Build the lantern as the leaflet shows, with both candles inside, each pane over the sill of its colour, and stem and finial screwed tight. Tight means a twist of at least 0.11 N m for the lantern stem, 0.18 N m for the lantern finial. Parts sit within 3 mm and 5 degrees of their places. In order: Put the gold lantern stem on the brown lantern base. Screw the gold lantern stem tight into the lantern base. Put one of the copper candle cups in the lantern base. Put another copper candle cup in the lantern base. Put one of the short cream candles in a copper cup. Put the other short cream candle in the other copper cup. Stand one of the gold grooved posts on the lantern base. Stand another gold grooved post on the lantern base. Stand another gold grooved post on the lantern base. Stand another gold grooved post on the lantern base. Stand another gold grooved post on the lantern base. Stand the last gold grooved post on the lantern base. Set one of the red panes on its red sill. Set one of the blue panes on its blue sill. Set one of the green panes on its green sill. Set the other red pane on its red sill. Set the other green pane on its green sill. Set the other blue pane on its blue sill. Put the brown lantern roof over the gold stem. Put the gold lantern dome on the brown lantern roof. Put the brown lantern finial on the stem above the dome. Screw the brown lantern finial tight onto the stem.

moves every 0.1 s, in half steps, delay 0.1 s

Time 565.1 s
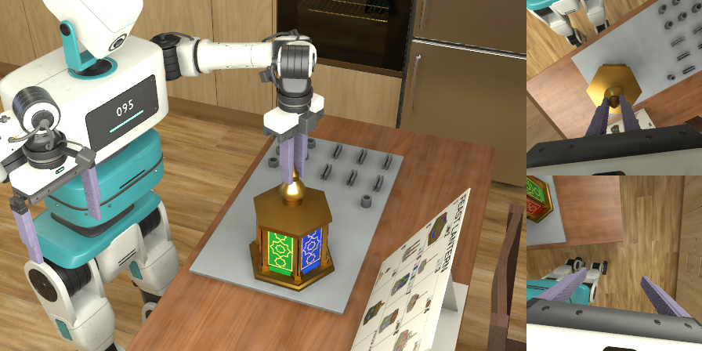C538 R412720482504600504447506415128e352683446 L514724535500600501567499574025e518688598

hold
hold
hold
L500500500500498500515
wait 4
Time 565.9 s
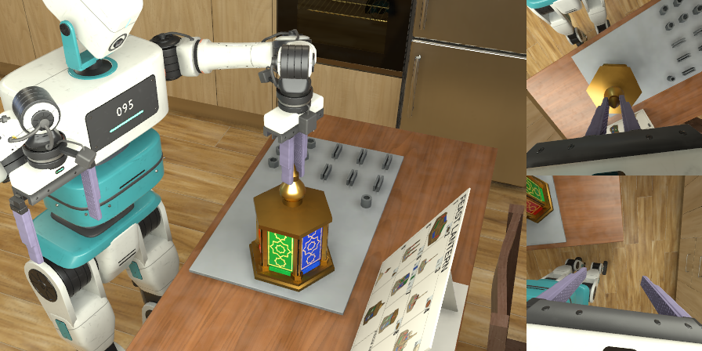C538 R412720482504600504447506415128e352683446 L514724535500600501566499576025e518688598

hold
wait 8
L498492501500500500540
L496484505500500500540e499480506
L489482511500500500540e499472516
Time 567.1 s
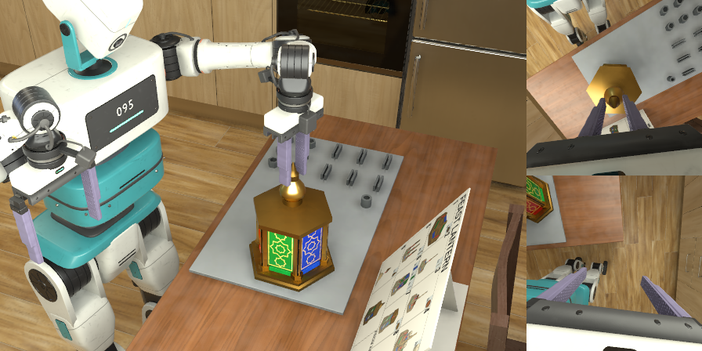C538 R412720482504600504447506415128e352683446 L514723535500600501565499576040e517688598

L481488517500500500540e498472524
L468494527500500500540e500470536
L458496537500500500535e500466546
L452502550e500466556
